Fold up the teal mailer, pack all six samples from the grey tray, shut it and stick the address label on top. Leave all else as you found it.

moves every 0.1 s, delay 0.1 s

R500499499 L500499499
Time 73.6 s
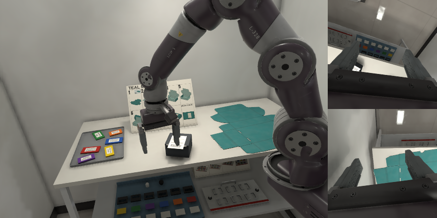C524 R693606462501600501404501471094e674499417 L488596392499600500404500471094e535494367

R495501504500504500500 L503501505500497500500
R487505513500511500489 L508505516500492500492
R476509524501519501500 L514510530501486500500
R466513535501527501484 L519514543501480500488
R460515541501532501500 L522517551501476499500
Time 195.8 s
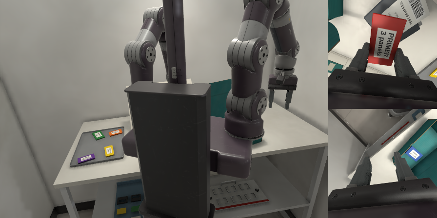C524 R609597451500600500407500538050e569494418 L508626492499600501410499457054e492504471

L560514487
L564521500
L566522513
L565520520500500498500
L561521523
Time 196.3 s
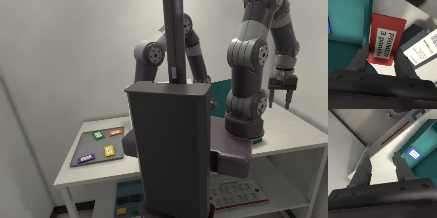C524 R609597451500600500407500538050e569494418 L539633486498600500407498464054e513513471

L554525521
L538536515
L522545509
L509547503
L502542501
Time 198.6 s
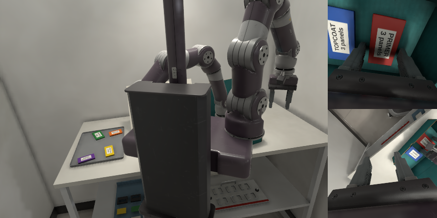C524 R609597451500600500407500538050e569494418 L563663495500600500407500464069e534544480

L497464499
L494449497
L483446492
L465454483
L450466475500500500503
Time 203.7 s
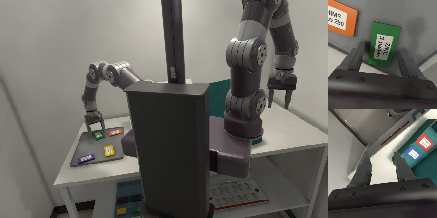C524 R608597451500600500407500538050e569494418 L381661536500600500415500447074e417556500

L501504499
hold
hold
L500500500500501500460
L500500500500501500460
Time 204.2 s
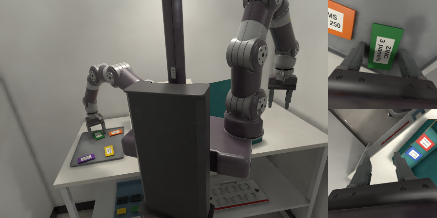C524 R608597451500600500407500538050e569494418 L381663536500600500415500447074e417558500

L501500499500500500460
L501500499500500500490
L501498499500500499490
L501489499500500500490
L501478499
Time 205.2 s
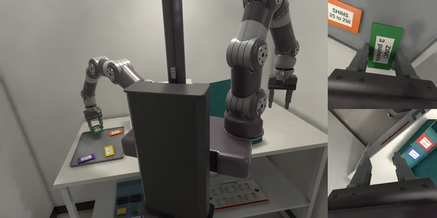C524 R609597451500600500407500538050e569494418 L381652536500600500415500447054e418550499

hold
hold
hold
L502498499
L502498499
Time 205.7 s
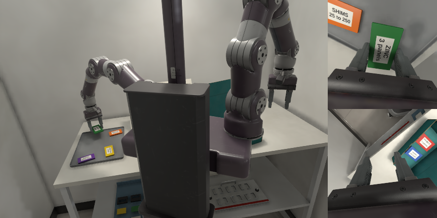C524 R608597451500600500407500538050e569494418 L381652536500600500415500447054e418550499

hold
hold
L513496495
L529494490
L547492484
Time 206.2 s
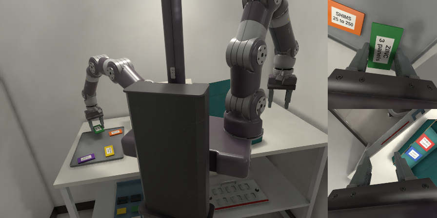C524 R608597451500600500407500538050e569494418 L384652535500600500415500447054e419548498

L559490480
L565489478
L567489478
L566490478
L566490477
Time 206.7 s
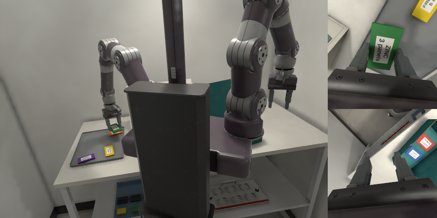C524 R609597451500600500407500538050e569494418 L416647525499600500415499447054e434531497

L566490477
L566489477
L566489478
L566490479
L566488482
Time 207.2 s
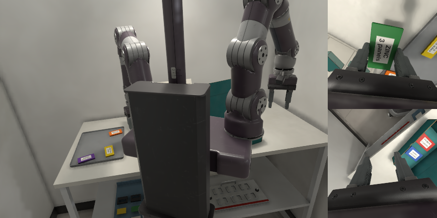C524 R609597451500600500407500538050e569494418 L450642514499600500415499447054e454519494

L565485486
L564483488499501499500
L563482487
L562481482500502499500
L561480476500503498500
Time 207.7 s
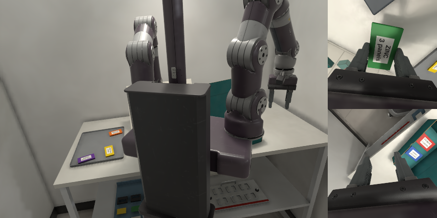C524 R609597451500600500407500538050e569494418 L483634506498600500415499448054e478511488

L558480468499504498500
L554481462498503498500
L550483459499503498500
L549489459499503499500
L553502467498504499500
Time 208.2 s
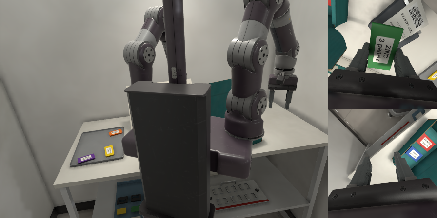C524 R609597451500600500407500538050e569494418 L512625488499600502412500453054e492504470

L558513479498504499500
L562517495498503498500
L564516507499503498500
L564513517499503498500
L564511522500503499500
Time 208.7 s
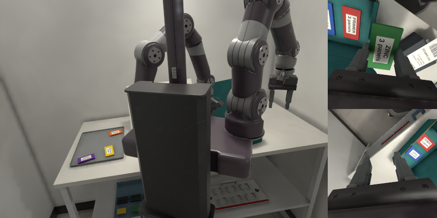C524 R609597451500600500407500538050e569494418 L543632483499600500409499459054e512512468

L565510525500503499500
L564511525501503498500
L561514524501503498500
L554520521
L538531515
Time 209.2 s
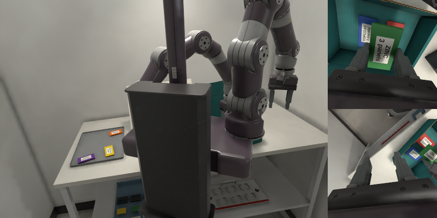C524 R609597451500600500407500538050e569494418 L575638495499600499407499463054e530529475

L523541510500501498500
L510544505
L502539502
L499527500501500499500
L499514500
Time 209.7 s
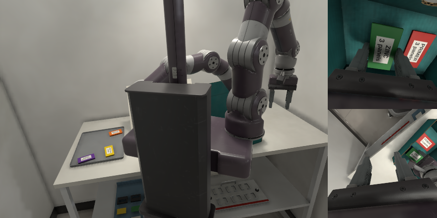C524 R609597451500600500407500538050e569494418 L584658498500600499407499464054e540550479

L499505499
hold
L499500500
hold
L499499500500500500515
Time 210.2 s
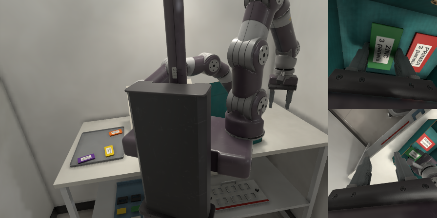C524 R609597451500600500407500538050e569494418 L584661498500600500407500464054e540553479

hold
hold
hold
L499497500
L499486500
L498473499
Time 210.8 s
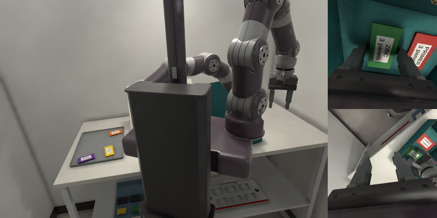C524 R609597451500600500407500538050e569494418 L584660498500600500407500464069e540553479

L494457497
L486449494
L468454488
L450467481500500501505
L438479476
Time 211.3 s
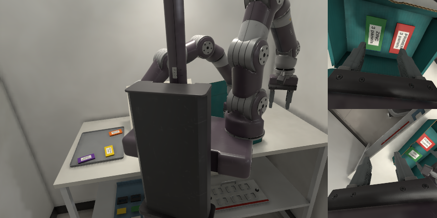C524 R609598451500600500407500538050e569494418 L576639495501600500407501464069e533534476

L433486475499500501500
L431489474
L431489475
L431486481500503501500
L431482489500508501504
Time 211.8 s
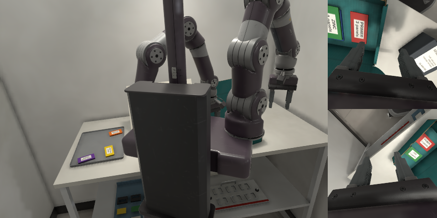C524 R609597451499600500407500538050e569494418 L542632483501600500406501465074e515514469

L433480501499514502500
L436482513499519502497
L442493527500521502500
L447506538500522502500
L447515542500522502500
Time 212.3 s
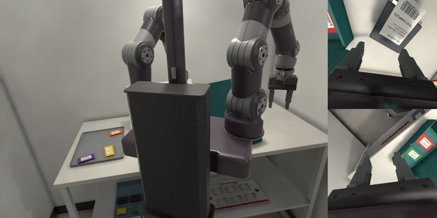C524 R609597451500600500407500538050e569494418 L510625490502600500400502494075e492504468

L443517540500521501500
L438518533501521501500
L434517526502522502500
L432515522502522502500
L432514521501522502500
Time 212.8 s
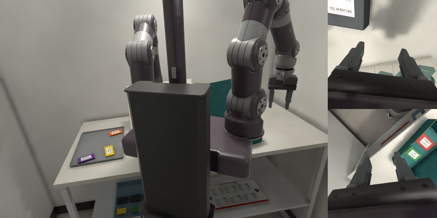C524 R609597451500600500407500538050e569494418 L479634508502600499405502532075e478510485

L432512523501521502500
L432510524501521502500
L432509525500522502500
L432510525500522502500
L432510525501522502500
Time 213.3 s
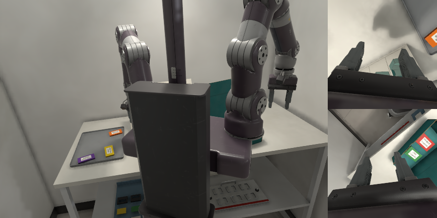C524 R609597451500600500407500538050e569494418 L445640521502600499425502566075e455518494

L432510525501522501500
L432509526501522501500
L434509525501521502500
L446508520501517502500
L460506514501512502500
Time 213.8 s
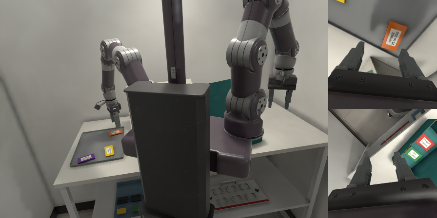C524 R608597451500600500407500538050e569494418 L410645534501600499455501589075e435531499

L479502507501507501500
L493499502
hold
L500499499500500501500
hold
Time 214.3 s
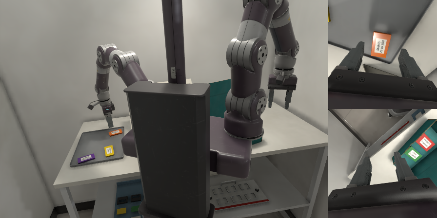C524 R609597451500600500407500538050e569494418 L403646537501600500463500593075e430537500

hold
hold
hold
L505506500500499500495
L509514501500499500493
L513523502
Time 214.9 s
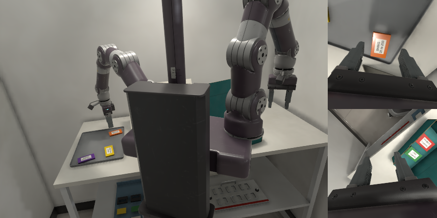C524 R608597451500600500407500538050e569494418 L403647538500600500463500593071e430538501

L514529502
L511527501
L506522500501499501500
L503515499
L502510499
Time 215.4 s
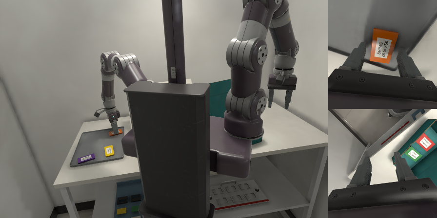C524 R608597451500600500407500538050e569494418 L408660539500600500462500592068e431547505

hold
L500500499
L500499499
L500499499500500500460
L501499499500500500460
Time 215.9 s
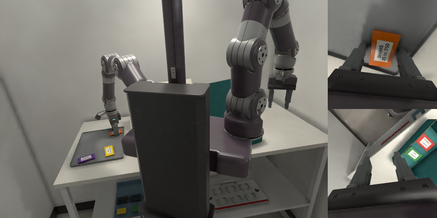C524 R608597451500600500407500538050e569494418 L408663539500600500461500592068e430549506

L501499499500500500460
L501499499500500500490
L500497499500500500490
L500488499500500500490
L500478499
L501472499
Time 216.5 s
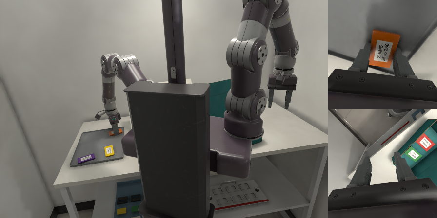C524 R608597451500600500407500538050e569494418 L408662539500600500461500592049e431547506

L501474499
L501483499
hold
hold
hold
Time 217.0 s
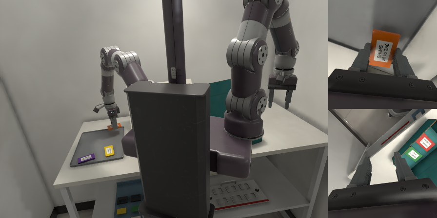C524 R609597451500600500407500538050e569494418 L408652539500600500461500592049e432540503

hold
hold
L500499499
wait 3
L501485499500493500500
L505471498500485500500
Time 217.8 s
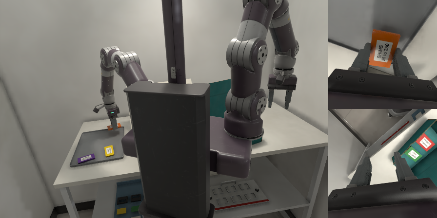C524 R608597451500600500407500538050e569494418 L408652539500600500461500592049e432540503

L519466491500477500500
L537470483500470500500
L552478476500466500500
L562486472499466499500
L566491471499466499500
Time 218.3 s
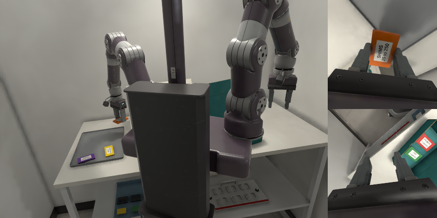C524 R609597451500600500407500538050e569494418 L425638532499600501422498562049e442525497

L566492470499466499500
L566492470499465499500
L566492470500465498500
L566492471500466498500
L566492471499467499500
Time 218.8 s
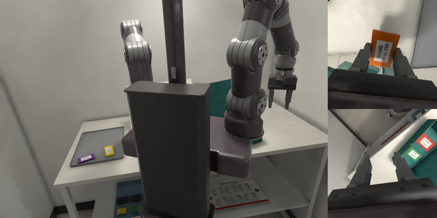C524 R609597451500600500407500538050e569494418 L459634517499600501400499504049e462514490

L566490473499471499500
L566489475500476498500
L565487472500486498500
L562487467499494498500
L557486460
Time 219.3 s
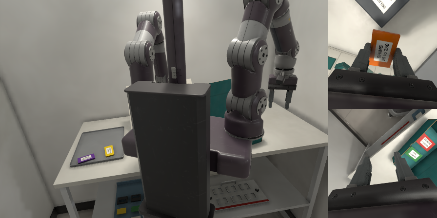C524 R609597451500600500407500538050e569494418 L493628503498600501406499465049e483507480

L554487456
L553494457
L553503462
L558513475
L562520489
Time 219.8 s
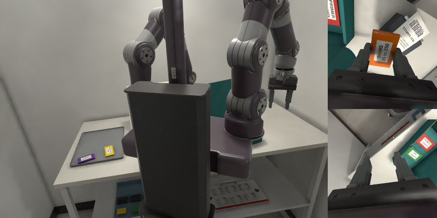C524 R609597451500600500407500538050e569494418 L522626482499600501407499464049e497505466

L565522505
L565520516
L562521521
L556525521
L542534516
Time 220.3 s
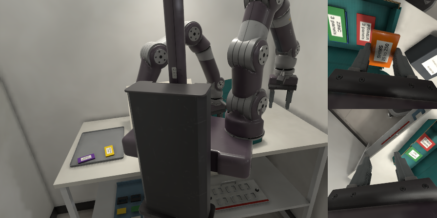C524 R609597451500600500407500538050e569494418 L555637487499600499407498464049e520519471

L526543510
L512545505
L503541502
L500529500
L499516500
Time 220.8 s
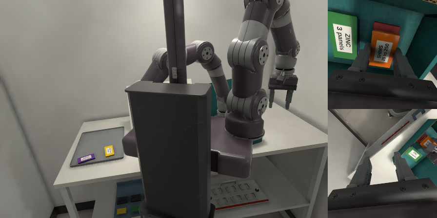C524 R609597451500600500407500538050e569494418 L565658491499600499407499464049e533539477

L499506499
hold
L498500499
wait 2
L499499500
L498499500
hold
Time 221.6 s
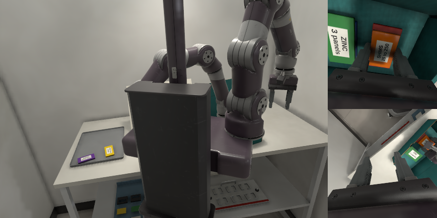C524 R609597451500600500407500538050e569494418 L565661491500600500407500464049e534543477

L498500500
hold
L499499500
hold
L499499500500500500516
hold
L498499499
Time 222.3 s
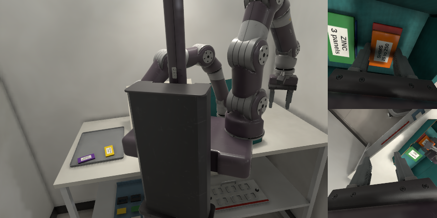C524 R609597451500600500407500538050e569494418 L565661492500600500407500464051e534543478

L498499499
L499492499
L499480500
L496465499
L491451497
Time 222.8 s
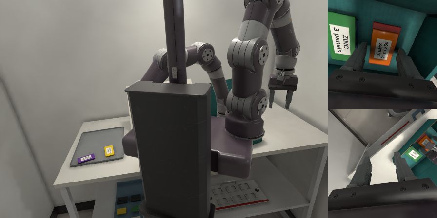C524 R609598451500600500407500538050e569494418 L565658491500600500407500464065e533540477

L478449491
L459458484
L444469480500500501505
L437476478
L433478483500500501506
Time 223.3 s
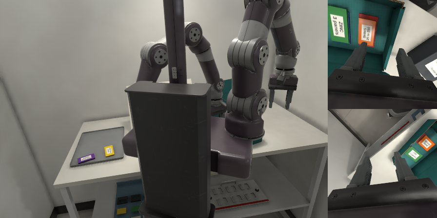C524 R609597451500600500407500538050e569494418 L550636486501600500407501464069e518518471

L432476493
L434478506
L439484518
L442494529499500502500
L445505538
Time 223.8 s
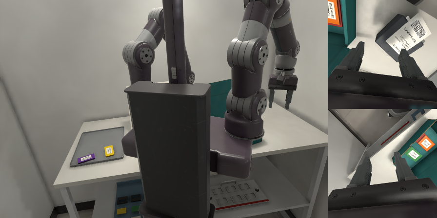C524 R609597451500600500407500538050e569494418 L516625486502600500407502464075e494505467

L444513541
L440515537
L435515529
L432514521
L430514513501500501500
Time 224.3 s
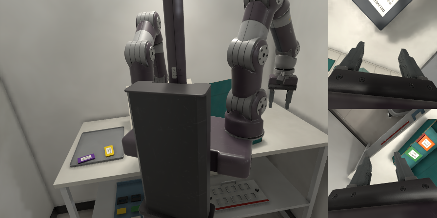C524 R609597451500600500407500538050e569494418 L486631505501600499407501464075e480508482

L429513505
L428514495501501502500
L429514487
L432513479
L435513471
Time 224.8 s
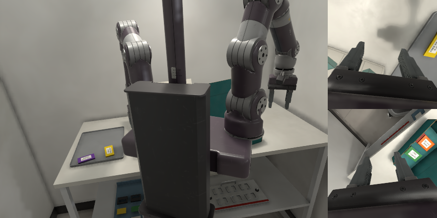C524 R609597451500600500407500538050e569494418 L450638506502600500406502465075e456514487

L436513466500501502500
L438512463
L445510466
L456508473
L471505483
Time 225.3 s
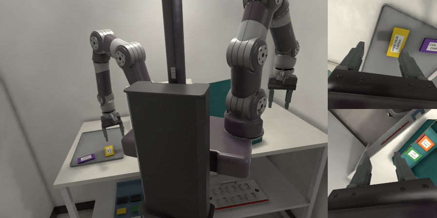C524 R608597451500600500407500538050e569494418 L418645490502600501406502466075e432521478

L487502492
hold
hold
hold
hold
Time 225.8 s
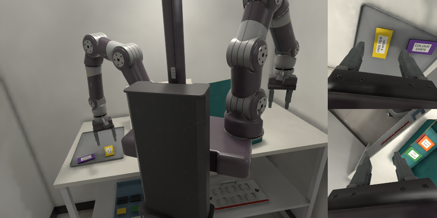C524 R609597451500600500407500538050e569494418 L410646486500600500406500466075e427522475

hold
hold
hold
L500506504500501500493
L498514509500501500489
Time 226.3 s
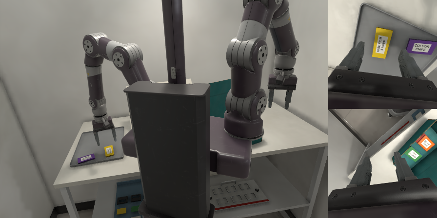C524 R608597451500600500407500538050e569494418 L410646486500600500406500466071e427522475

L496523513
L495529516
L496528512
L498522506
L500515502
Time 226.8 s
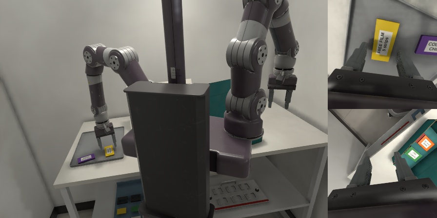C524 R608597451500600500407500538050e569494418 L408659493500600499406500467064e422534482

L501510500
hold
hold
hold
L500500499501500500460
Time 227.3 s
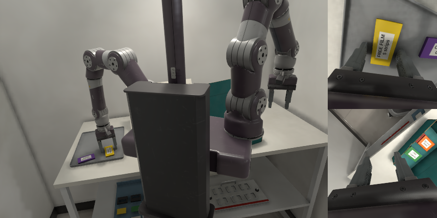C524 R608597451500600500407500538050e569494418 L408663493500600500406500467064e421538483

L500500499501500500460
L501499500500500500460
L501499500500500500490
L501497500500500500490
L501488499500500500490
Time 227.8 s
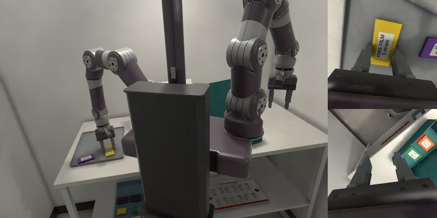C524 R608597451500600500407500538050e569494418 L408663493500600500406500467044e420538483

L501478499
L501474499
L501475499
L500484500
L500493500
